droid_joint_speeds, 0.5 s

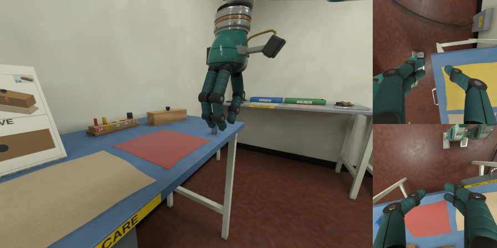R joints 75 103 -53 136 106 -84 -37, 315 -320 1005, 1 1 -100, 0 100 1, 36, tips 0 -27 146, 12 26 147, -12 26 147. L joints 21 78 8 134 92 -111 -129, 298 362 969, -1 3 -100, 100 0 -1, 38, tips 0 28 146, 12 -27 147, -12 -27 146. Torso joints 465. Base. Head -46 14. Camera 172 -67 1064, 68 -69 -25, -72 -70 0

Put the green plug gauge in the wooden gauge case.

[0.00, 0.00, 0.00, 0.00, 0.00, 0.00, 0.00, 0.71, 0.000, 0.000, 0.000, 0.000, 0.000, 0.000, 0.000, 0.000, 0.000, 0.00, 0.00, 0.00, 0.00, 0.00, 0.00, 0.00, 0.70, 0.000, 0.000, 0.000, 0.000, 0.000, 0.000, 0.000, 0.000, 0.000, 0.000, -0.007, 0.077, -0.142, 0.00, 0.00]
